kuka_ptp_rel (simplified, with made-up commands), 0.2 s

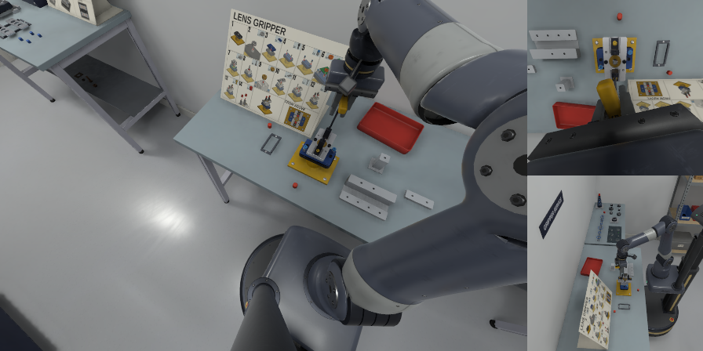R joints -29 18 79 0 82 -167, 423 205 220, 0 1 -100, -28 96 1, 17. Torso joints 457. Base. Head 30 64. Camera -6 185 611, 38 22 -90, 50 -87 0

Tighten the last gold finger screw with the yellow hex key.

PTP_REL {A1 0.01, A2 0.15, A3 0.28, A4 -0.01, A5 -0.50, A6 3.22}
GRIP(0.0)
